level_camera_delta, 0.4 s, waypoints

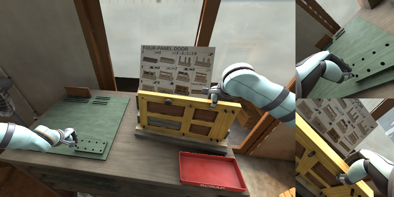R 261 364 407, 0 100 0, 25 0 97, 17, tips 14 22 105, 20 52 105, 6 52 105. L -358 545 350, 0 100 1, 15 1 -99, 0, tips 13 -31 104, 20 -43 105, 6 -45 105. Base. Head 14 36. Camera 1458, -1 63 78, 100 1 0

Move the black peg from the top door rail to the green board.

R500500500500500500485t502518495i498491497m499492497 L502511500510499497499t500497499i500501499m500502499 B500500500
